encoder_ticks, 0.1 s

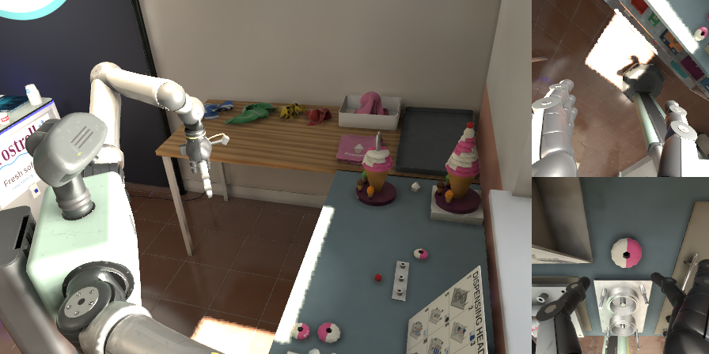R joints 103 53 -130 63 -67 22 -137, 561 -531 898, -4 4 -100, -52 -86 -1, 89, tips 0 -54 145, 23 102 129, 0 52 147, -23 103 129. L joints 168 60 -139 136 -84 39 -118, 347 320 1158, 0 0 -100, 0 -100 0, 126, tips 0 76 145, 23 -74 147, 0 -74 147, -23 -74 147. Torso joints 756. Base. Camera 279 -844 1902, 18 81 -55, 95 -28 -10
3218,2649,564,2768,1280,2303,484,89,0,-54,145,23,102,129,0,52,147,-23,103,129,3960,2727,465,3597,1093,2492,710,126,0,76,145,23,-74,147,0,-74,147,-23,-74,147,756,0,0,2048

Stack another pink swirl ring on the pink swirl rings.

3177,2665,587,2771,1314,2258,362,88,0,-54,144,23,103,129,0,52,147,-23,103,129,3958,2728,464,3598,1095,2488,711,126,0,76,145,23,-74,147,0,-74,147,-23,-74,147,758,0,0,2048
